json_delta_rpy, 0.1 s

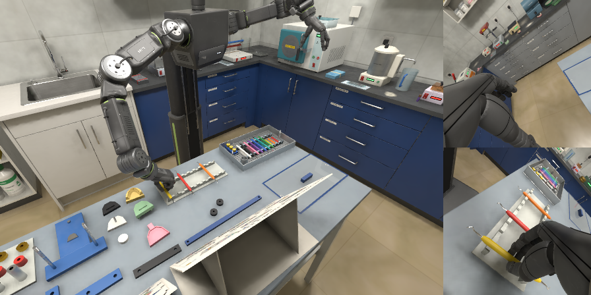R 317 -544 35, -3 -10 -99, 30 95 -11, 5, tips 13 31 104, 20 48 105, 6 49 105, -9 34 52, -18 33 47. L 540 179 439, 0 0 -100, -100 0 0, 81, tips 13 10 103, 18 -89 104, 3 -90 105, -11 -90 102, -24 -88 86. Base. Camera 828 -864 647, -48 64 -60, 80 60 0

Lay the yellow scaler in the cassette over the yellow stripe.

{"right": {"position": {"x": 3.8, "y": 11.3, "z": 9.5}, "grip": 0.00}}
